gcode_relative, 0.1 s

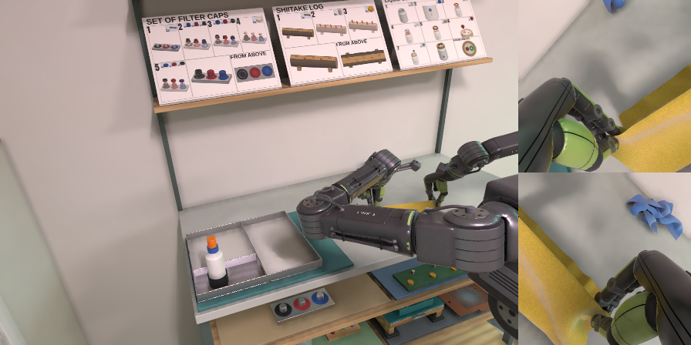R 462 -113 94, -6 1 -100, 99 10 -6, 0, tips 13 32 123, 23 44 124, 6 45 124, -10 43 56, -22 42 51. L 500 96 105, -6 1 -100, -98 19 6, 0, tips 16 -37 124, 24 -48 125, 6 -42 123, -10 -43 56, -22 -42 51. Base. Camera -330 694 699, 88 -23 -41, -28 -95 -9

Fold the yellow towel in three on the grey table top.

G4 P0
